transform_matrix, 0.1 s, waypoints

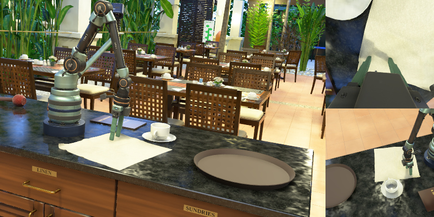R 228 39 14, -13 -2 -99, 7 -100 1, 51. Camera 968 -1354 492, -35 91 -21, 92 37 8
matrix: 0.989 0.069 -0.128 0.228 0.066 -0.998 -0.022 0.039 -0.129 0.013 -0.992 0.014; gripper: 0.051

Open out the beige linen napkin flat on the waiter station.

matrix: 0.989 0.068 -0.128 0.228 0.066 -0.998 -0.020 0.038 -0.129 0.011 -0.992 0.014; gripper: 0.050
